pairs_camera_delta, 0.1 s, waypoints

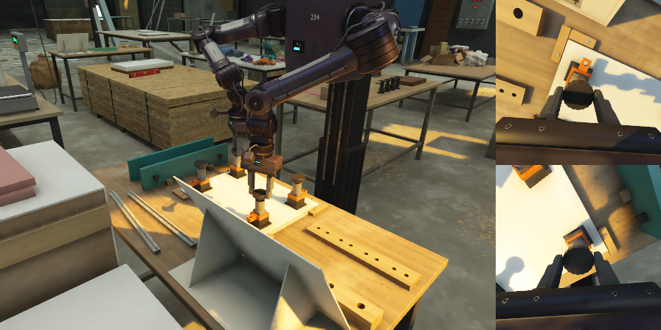R -40 -61 1323, -1 91 41, -28 -40 87, 47. L 36 80 1017, -1 91 42, -87 -22 44, 46. Base. Camera 625, 1 -91 -42

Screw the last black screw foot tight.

R: position x=+0 y=-1 z=+0 rotation rx=-0.3 ry=+26.3 rz=+12.0 grip=-7 | L: position x=+1 y=+0 z=+0 rotation rx=-0.2 ry=+26.5 rz=+11.9 grip=-6 | base forward=+0 left=-1 turn_left=+0.0
